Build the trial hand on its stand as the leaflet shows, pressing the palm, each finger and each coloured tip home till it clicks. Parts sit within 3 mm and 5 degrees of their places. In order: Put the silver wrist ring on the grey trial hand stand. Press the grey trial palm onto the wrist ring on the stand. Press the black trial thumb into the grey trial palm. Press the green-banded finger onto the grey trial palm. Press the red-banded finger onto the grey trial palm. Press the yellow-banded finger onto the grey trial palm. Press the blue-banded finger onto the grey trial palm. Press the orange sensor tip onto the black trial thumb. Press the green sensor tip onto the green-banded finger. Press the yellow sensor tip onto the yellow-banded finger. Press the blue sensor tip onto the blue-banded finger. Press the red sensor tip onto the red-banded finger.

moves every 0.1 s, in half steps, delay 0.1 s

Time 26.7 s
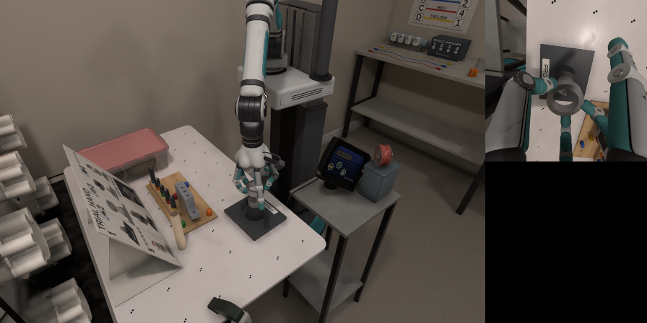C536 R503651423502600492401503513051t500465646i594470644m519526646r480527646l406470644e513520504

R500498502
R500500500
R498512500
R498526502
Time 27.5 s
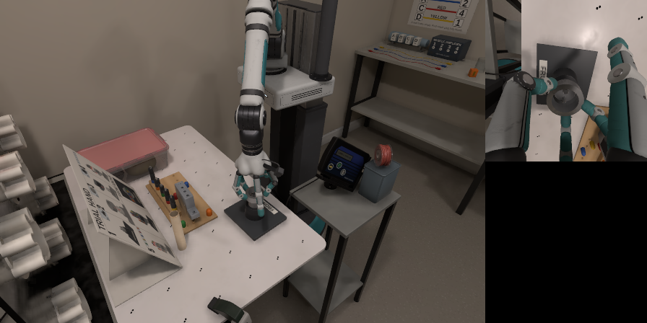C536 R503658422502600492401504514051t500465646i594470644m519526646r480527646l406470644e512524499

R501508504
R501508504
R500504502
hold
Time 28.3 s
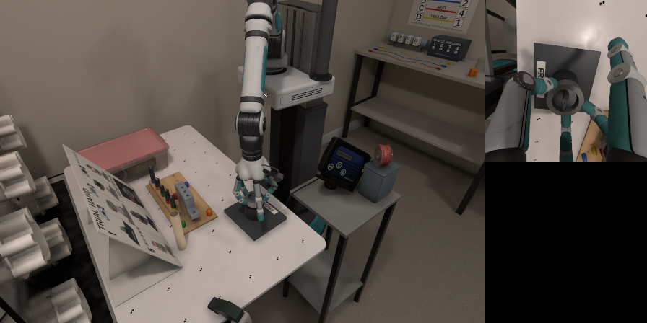C536 R503662422502600492401504514051t500465646i594470644m519527646r480527646l406470644e512526498

R500512502
R500508502
hold
hold
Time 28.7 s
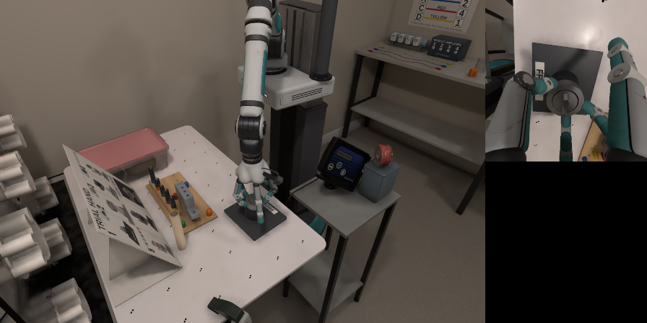C536 R503664422502600492401503514052t500465646i594470644m519527646r480527646l406470644e512527497

Rt500508497m495495497r505494497
R500500502t500499500m500499500r500499500
R500498502m500501500r500501500
Rm500501500r500501500
R501496504t500499500m500501500r500501500
R501492504m501501500r500501500
R500472502t500495500i501500499m503504500r497504500l499500499
R496448503498498500500t500494500i510497493m505506500r496506500l490497493
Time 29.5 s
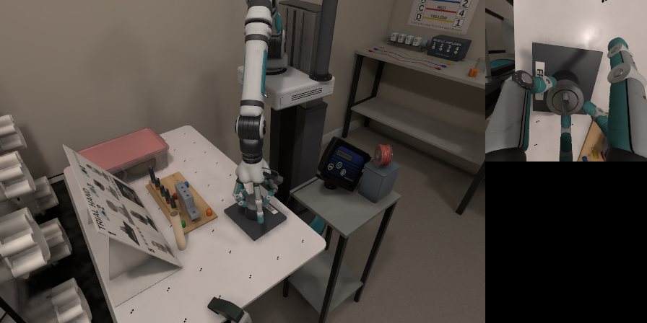C536 R503663422502600492401504514056t500462646i594470644m521528647r479529647l406470644e512526498

R477428507492490502500t500495500i511496492m504505500r497505500l489496493
R455426511485482505500t500499500i513496491l488496491
R439440512478478511500i511496491l489496491
R431458514476478513500i509497493
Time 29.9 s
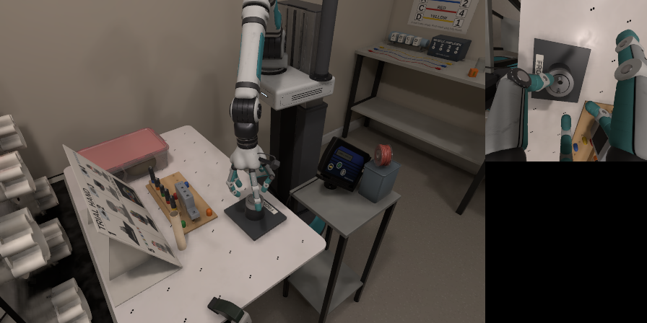C536 R496649423501599484400502504068t500457646i605466636m525534647r476534647l395466636e510516508

R429472514477478517500l494498495
R425478513481476518500i503499497l497499497
R419484514491472518500
R413488513502470518500
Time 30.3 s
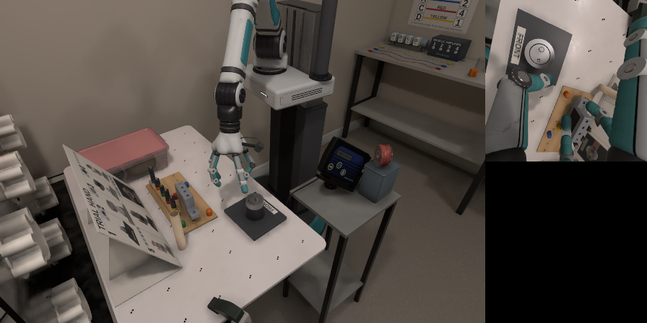C536 R480643425494595468401489487068t500458646i612464630m525534647r475534647l388463630e505512515

R415496513513472514500i504499497
R420500510522474508500i504499496
R426506509527476503500
R430510508528478498500i501499499
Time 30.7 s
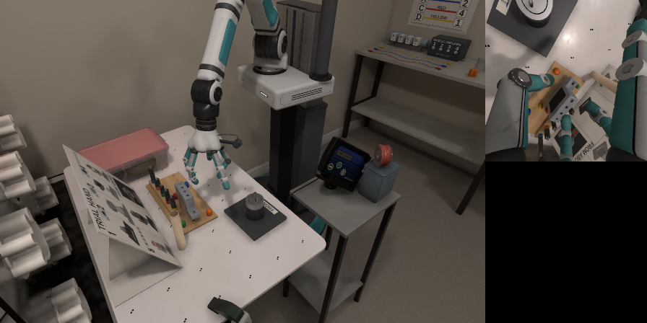C536 R462643427492597478408485465068t500458646i612464630m525534647r475534647l388463629e498517512

R431522510529478494500
R434534509527480493500
R453542507519484494500
R475540505509490496500
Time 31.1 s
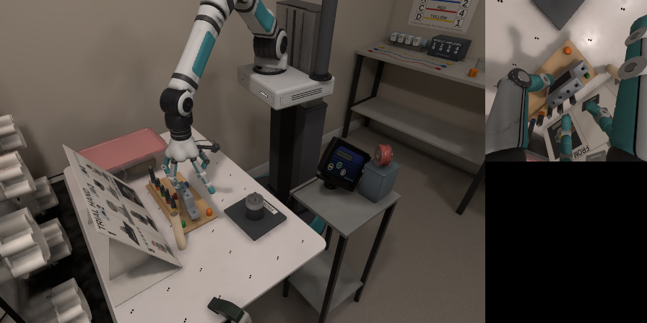C536 R447649429499600497414498449068t500458646i613463629m525534647r475534647l388463629e488529504

R491524504504496499500
hold
hold
hold
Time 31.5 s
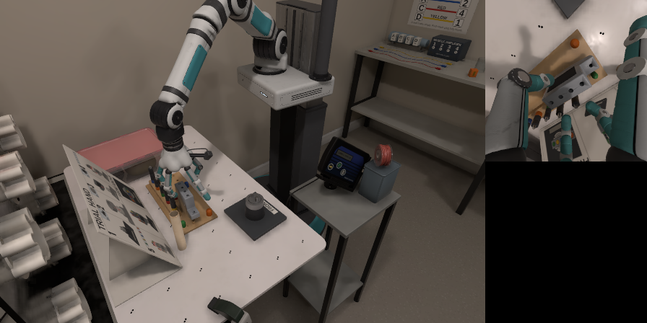C536 R445654430500600500416500446068t500458646i613463629m525534647r475534647l388463629e487532502

R500506500m499498500r501498500
R502514500498498500500t500504501m497496500r503496500
R502522502m497496500
R500522502t500504500m497496500r503496500
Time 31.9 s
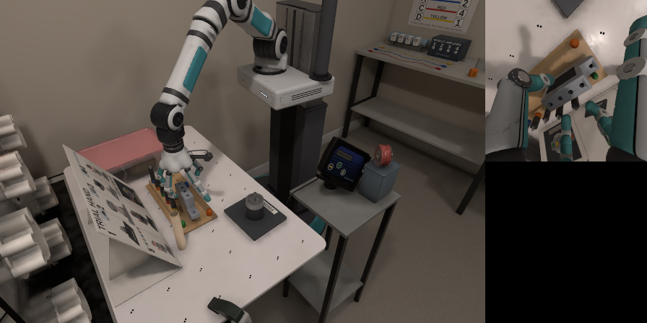C536 R445656429500600500416500446063t500460647i613463629m523532647r477532647l388463629e486533501

R500520502t500506500m497496500r503496500
R500514502t500506500m497496500r503496500
Rt500505500m497496500r503496500
Rt500506500m497496500r503496500
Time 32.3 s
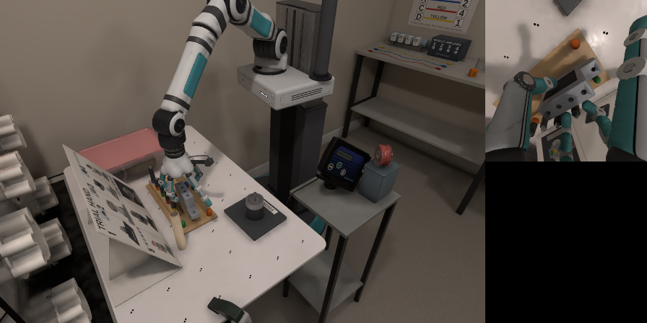C536 R445661429500600500416500446052t500466647i613463629m520527647r480528647l388463629e486535500

Rt500506500m497496500r503496500
R501498504t500505500m497496500r503496500
Rt500506500m497496500r503496500
Rt500506500m497496500r503496500
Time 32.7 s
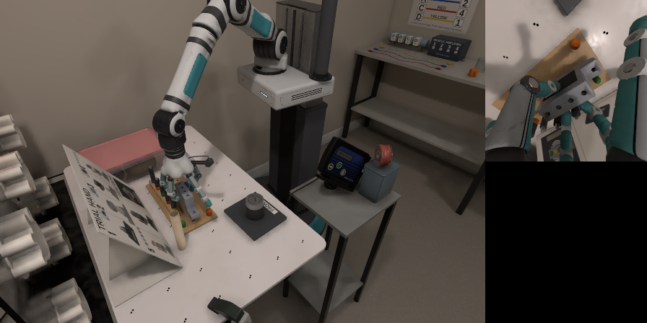C536 R445661429500600500416500446040t500473647i613463629m517523647r483523647l388463629e486535500

Rt500506500m497496500r503495500
Rt500506500m497496500r503495500
Rt500500499m499499499r502497499
Rt500512494i499501501m494491495r506492495l502501502
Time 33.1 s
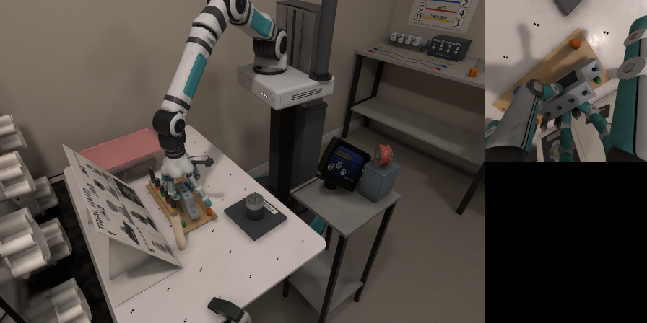C536 R445660429500600500416500446032t500477648i613463629m515520648r486520648l388463629e486535500

Rt500523486i496502504m488484489r511484489l504501504
Rt500530480i493503506m484478485r515479485l506502505
Ri494502505m486479485l506502505
Ri494502505l506502505
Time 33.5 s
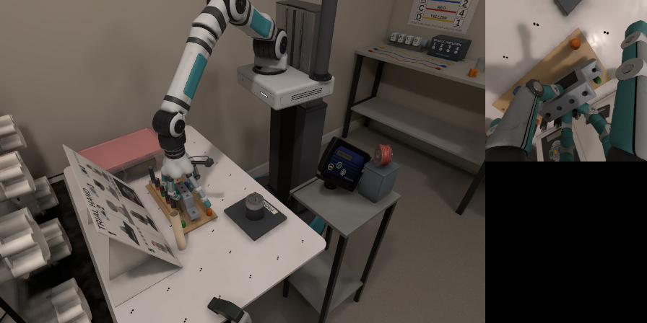C536 R445661429500600500416500446027t500479646i607466635m512519646r489519646l393465634e486535500

Ri494502505m488478486r512478486l506502505
Rt500527482i494502505l506502504
Ri494502504l506502504
R500494502i497501502m489478486l506502504
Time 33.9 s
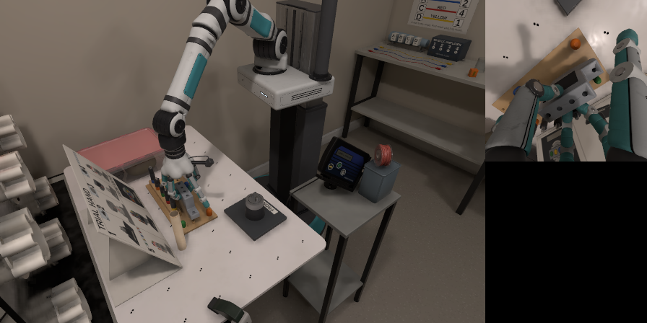C536 R445661429500600500416500446027t500479646i601468640m512519646r489519646l400467639e486535500

Rr511478486l507502504
Ri497501501l507502504
hold
Ri497501502m489477486l505502502
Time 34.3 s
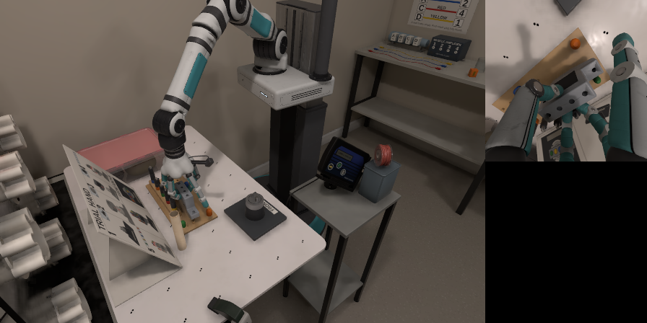C536 R445660429500600500416500446027t500479646i596469642m512519646r489519646l407469643e486535500

R502484502i495501503r510477486l504502502
R504464501
R516442501493500504500i497501501
R539426500484498509500
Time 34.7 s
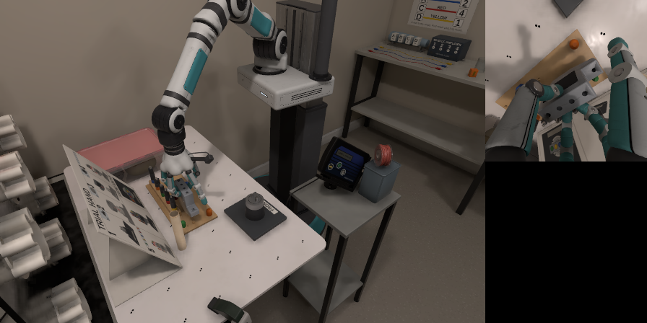C536 R446654429499600498416498446027t500479646i592470644m512519646r488519646l411471645e488530503

R559422498474496513500i499500500m490477485
R571432498470496514500i497501501r510477485
R579444496470496512500
R589448494475494507500
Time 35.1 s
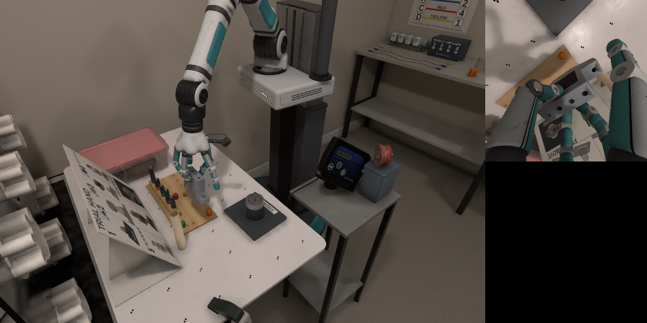C536 R461640427489597477419478446027t500479646i590471645m512518646r488518646l411471645e500514514

R596452491486494501500
R602456490499494494500
R600466488515494491500m491477486r509477486
R595474487526494489500
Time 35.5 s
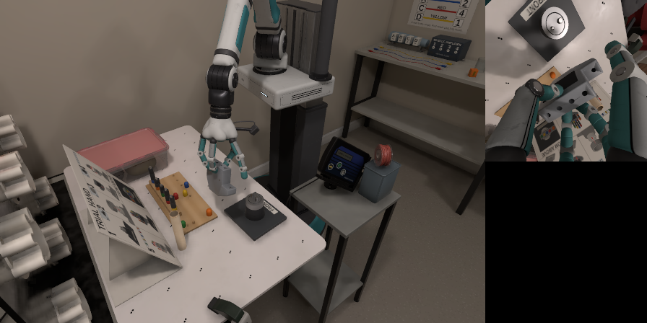C536 R482631425492596475421479443027t500479646i589471645m512518646r488518646l411471645e509509519

R593490485532496487500
R591506488535496489500
R574524491527496493500
R544536495516498497500
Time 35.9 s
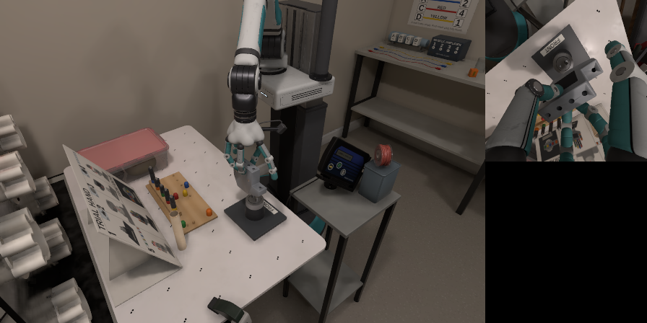C536 R501633422499600497422498438027t500479646i589471645m512518646r488518646l411471645e514515509

R516532501m491476486r508476486
R505514503
hold
hold
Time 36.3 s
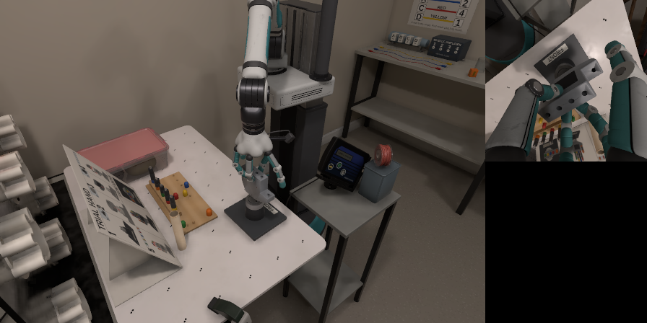C536 R503637422500600500422500438027t500479646i589471645m512518646r488518646l411471645e515517506

hold
R500500502498498498500
R499504504497498496500m492476486r508477486
R499506504
R501508504
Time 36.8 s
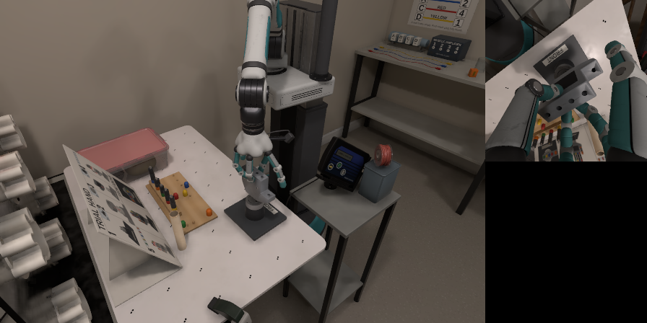C536 R503638422501600499422500437027t500479646i589471645m512518646r488518646l411471645e514517506

R501508504
R501508504
hold
hold
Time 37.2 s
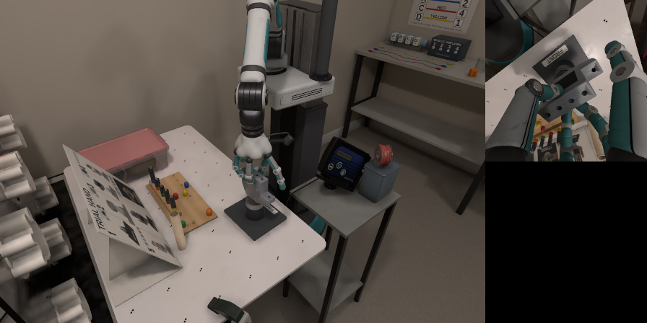C536 R503640422501600499422500437027t500479646i589471645m512518646r488518646l411471645e514518505

Rm493476486r507476486
hold
R500498502
R500504502
R500510502
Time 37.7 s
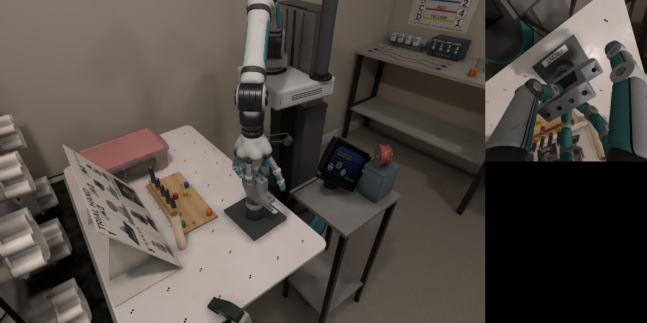C536 R503641422501600499422500437027t500478646i589471645m513518646r488518646l411471645e514518505

R500512502
R500512502
R503512504m494476487r506477487
R503518504
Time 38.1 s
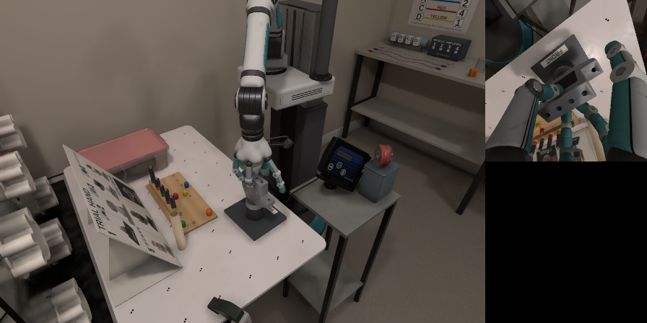C536 R503643422501600498423500437027t500478646i589471645m513518646r488518645l411471645e514519504

R501524504
R501528504m486480486r514480486
R501528504
R503524504
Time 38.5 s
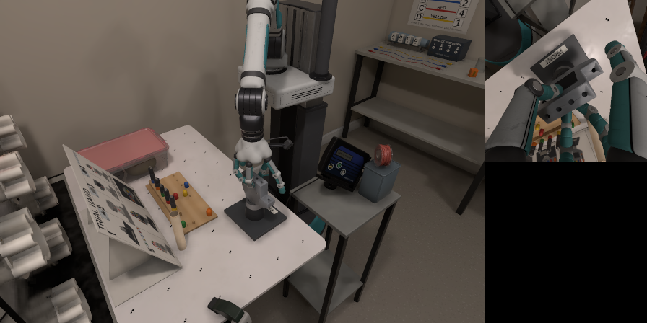C536 R503644422501600498423500437026t500479645i589471645m511518645r489518645l411471645e514520504

R501516504
R501506504
R500496502
R500490502
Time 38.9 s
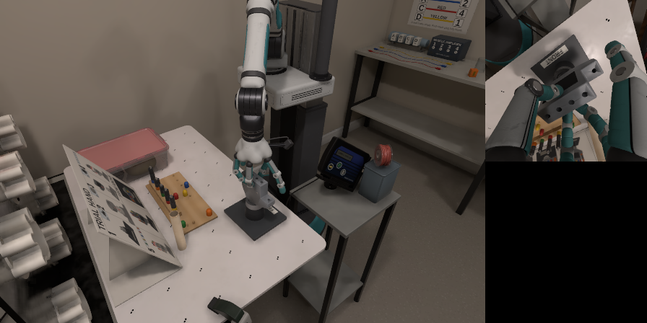C536 R503643422501600499423500437026t500479645i589471645m511519645r489519645l411471645e514519504

R500490502
R500490502
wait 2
R500492502t500515492m493489494r507489494
R500494502t500500499m499500500r500499500
Rt500499500m500501500r500501500
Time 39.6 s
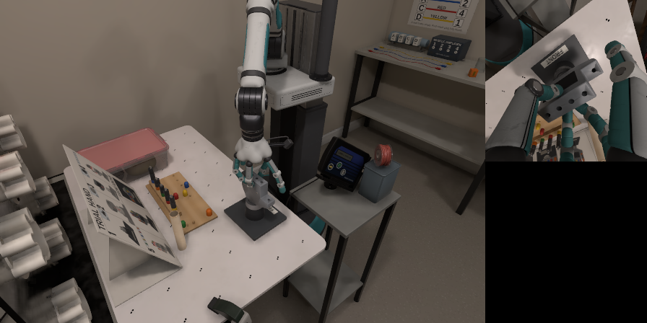C536 R503643422501600499423500437027t500478646i589471645m511519646r489519646l411471645e514519504

R502498502
R503500504t500501499m501500499r500501499
R501496504t500500499m501501499r499501499
R501474504500498500500t500496500i502500499m504504500r496504500l498499499
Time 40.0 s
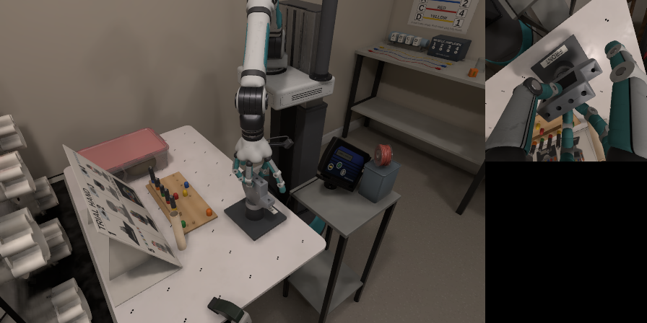C536 R503642422501600499423500437031t500476646i589471645m511521646r488521646l411471645e514519504

R497448505498498500500t500494500i511496494m506505500r495504500l488496493
R478432513488492502500i516495491m505503501r495503501l484495491
R456432523479486506500l484495490
R440448528473484509500t500499501i512496491m502500501l488496491
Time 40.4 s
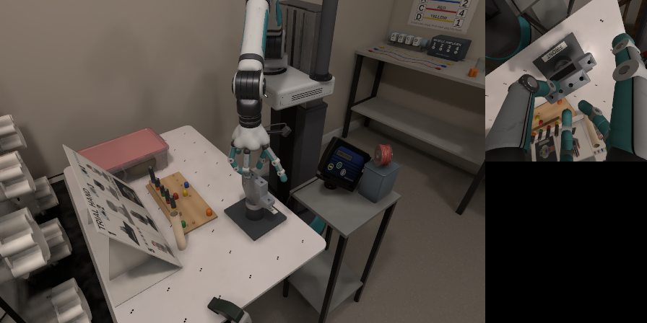C536 R498630424499600490427493433043t500470646i603467638m517524646r483524646l396466637e513511514

R435470529470484512500i509497492
R431486530470482514500
R425494531473480518500i505498496
R413502536484476522500
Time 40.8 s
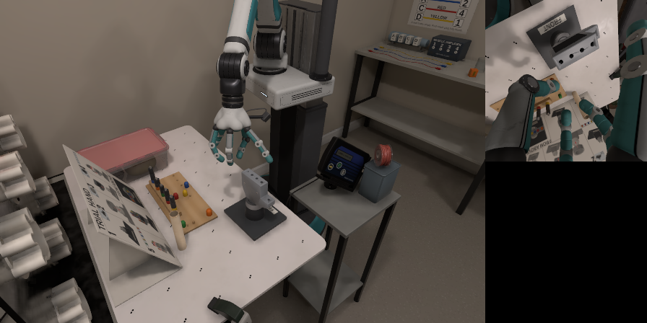C536 R483626429492595469438471427044t500470647i612464630m518524647r483524646l393465635e511504526

R402508538496472523500
R398514539504470522500
R400520538508468521500
R402524538508468521500
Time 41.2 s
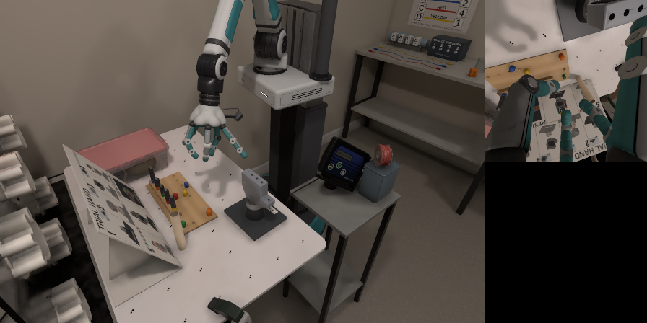C536 R461629437485593467461464415044t500470647i613463629m518524647r483524646l393465635e505505528

R401528536510468520500
R401532536510468520500
R404538538512470518500
R411542534518472509500
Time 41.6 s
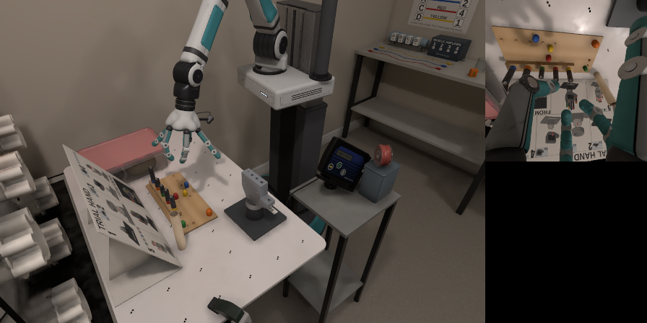C536 R439637444480593470488467406044t500470647i613463629m518524647r483524646l393465635e495509525

R420542530525474501500
R431542524529478492500
R439542520530482486500
R445550519529484484500
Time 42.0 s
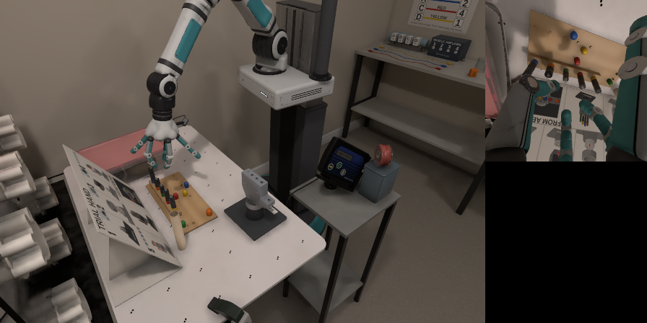C536 R424646450489598486503486401044t500470647i613463629m518524647r483524646l393465635e482520518

R451556518525484483500
R466556513518486486500
R481548508509490492500
R495528505504496499500
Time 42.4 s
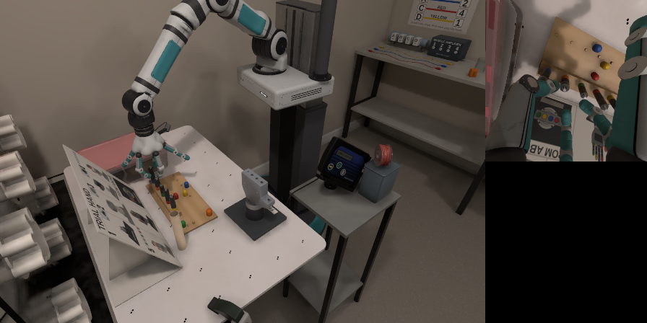C536 R416659453500600500513499401044t500470647i613463629m518524647r483524646l393465635e472533512

hold
hold
hold
hold
hold
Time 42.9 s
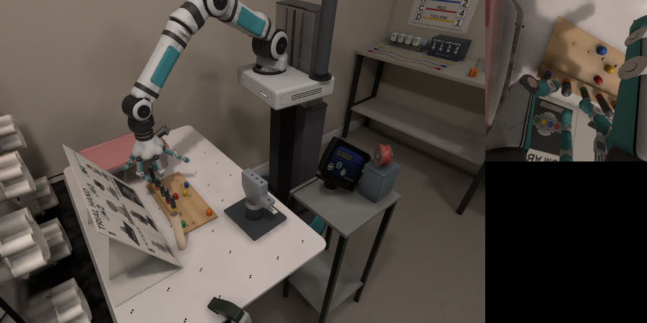C536 R416660453500600500513500401044t500470647i613463629m518524647r483524646l393465635e472534511

R500498502
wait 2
R499508504t500504500m498497500r501497500l494498495
R499518506500500498500t500506500m497496500r502496500
R499526504m497496500
R500528502t500506500m497496500r503496500
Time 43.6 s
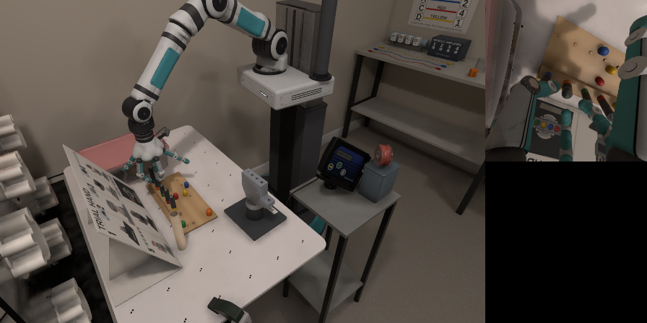C536 R416663453501600500513500401037t500474647i613463629m516522647r484522646l390464632e471536510

R502526502t500506500m497496500r503496500
R502516502t500506500m497496500
R501506504t500506500m497496500r503496500
Rt500506500m497496500r503496500
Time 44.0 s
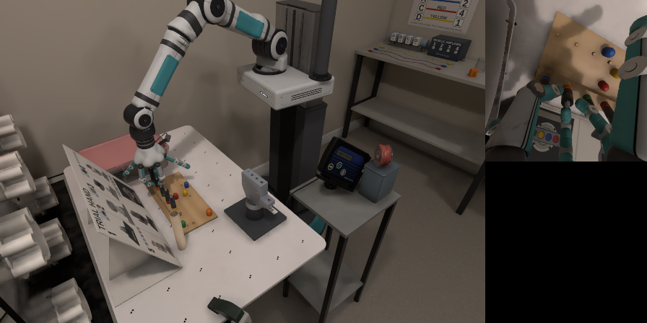C536 R416667453501600500513500401026t500481647i613463629m513517647r487518646l389464631e470539509

Rt500506500m497496500r503496500
Rt500506500m497496500r503496500
Rt500502499m499499499r501499500
Rt500512493i499501501m493491494r506492495l500500499
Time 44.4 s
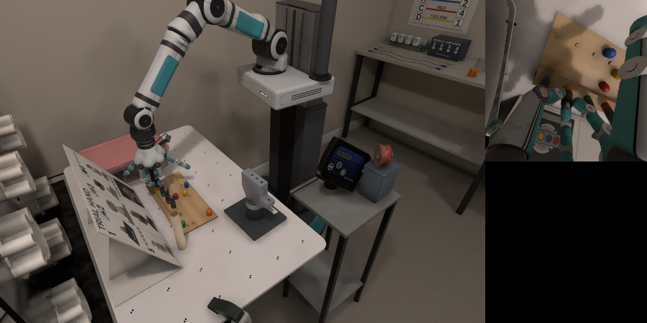C536 R416668453501600500513500401018t500486648i613463629m511515648r489515647l389464631e470539509

Rt500522484i496502504m488483487r512484488l502501502
Rt500528478i494502505m484478482r516479482l505501504
R500494502t500527479i494502505l506502505
R500476502t500526481i494502505l506502505
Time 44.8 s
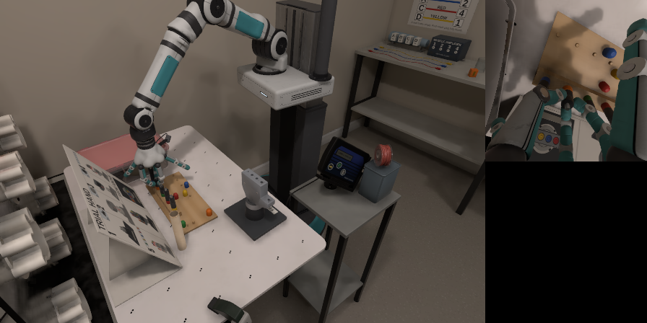C536 R416668453501600500513500401015t500488646i609465633m511514646r490514646l393465634e470538509

R504456501498500502500t500525481i494502505l506502505
R516434497491506508500t500520486i494502505m486482487r512483487l505502504
R529420492484510511500t500518488i494502504m487484488r511485489
R542424487479512516500
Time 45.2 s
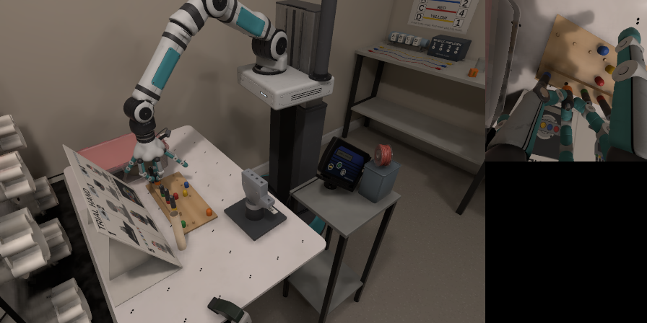C536 R418657452497600496510496401015t500488646i602467638m511514646r490514646l399468640e476528514

R550436486473514518500
R557444480471516516500i496501502
R563446477470518514500i495502503m487485489
R576446473475520505500
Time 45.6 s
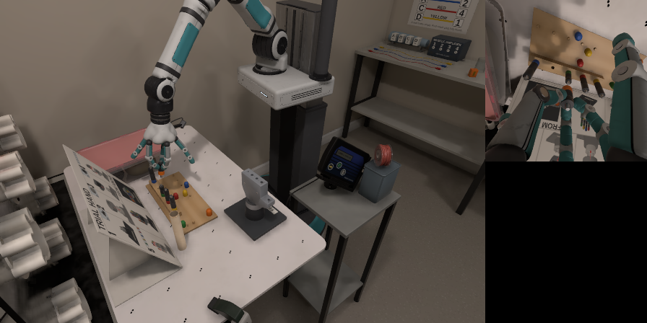C536 R429644448483596478501477403015t500488646i597468641m511514646r490514646l400468640e489514521

R587444466481522496500t500518488i495501503
R591446464487524488500t500519487m487483487r512484488
R595450463491526484500t500522485m485482486r514482486
R596454460490526482500t500524483m484480484r515480484
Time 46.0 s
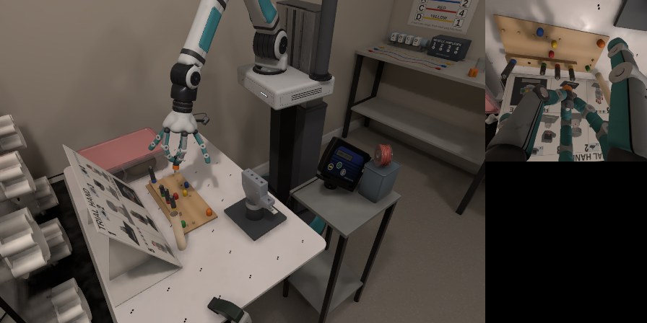C536 R447633440481593469483465408015t500488646i592470644m511514646r490514646l400468640e500507526

R596458460492526481500t500525482m483479483r516480483
R598462460492526481500
R598466460492526481500
R600470460492526481500
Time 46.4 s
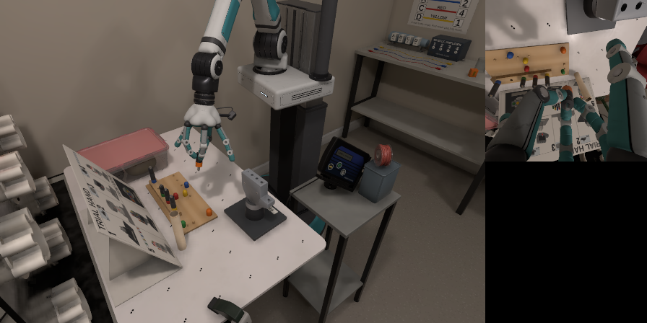C536 R468624430487593466461464416015t500488646i591470645m510514646r490514646l400468640e508504527

R600474460494526481500
R600480458500524482500
R598486458509522482500
R590494462519520482500
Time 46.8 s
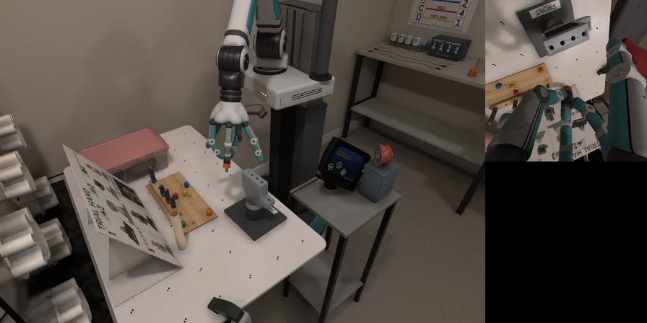C536 R490620421492594467441469425015t500488646i591470645m510514646r490514646l400468640e514505524

R579500466527516484500
R571512467532514487500
R567526468533514491500
R555552477527512495500
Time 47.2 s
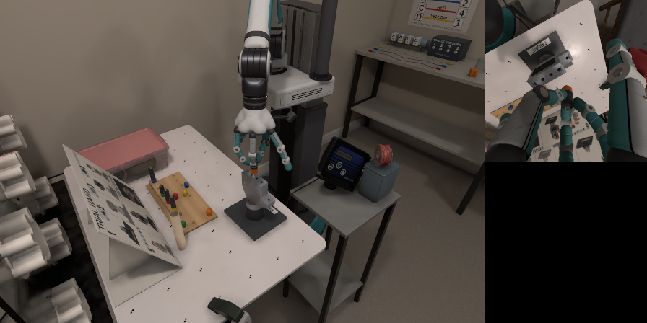C536 R507621413499599488430491430015t500488646i591470645m510514646r490514646l401468640e517514509

R538574486518508496500
R517574495508504498500
R504556499502502500500t500520486m485483486r514483486
R499528504t500517489m486485488r512485488
